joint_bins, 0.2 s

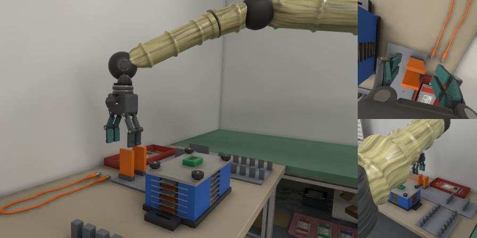R joints 101 8 43 55 -51 -63 -41, 966 -63 961, -1 0 -100, 96 -29 0, 80. Torso joints 772. Base. Camera 596 612 1130, 27 -96 -13, -96 -27 3

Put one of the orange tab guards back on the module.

124 127 126 126 128 131 129 183 128 128 128 128
